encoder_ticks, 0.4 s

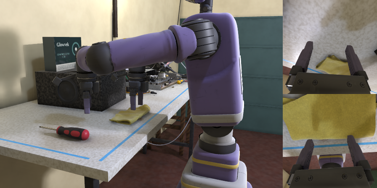R joints 91 24 -97 116 79 -84 90, 304 -15 53, 0 0 -100, 4 -100 0, 65. L joints 85 34 -82 85 79 -90 -99, 430 120 62, 0 0 -100, 51 -86 1, 63. Torso joints 254. Camera -62 814 298, 38 -90 -22, -92 -39 0
3085,2321,942,3365,2949,1094,3075,65,3016,2434,1120,3019,2944,1029,924,63,254

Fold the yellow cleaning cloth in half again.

3101,2344,947,3369,2968,1092,2937,63,3010,2437,1127,3055,2939,1020,1036,60,254
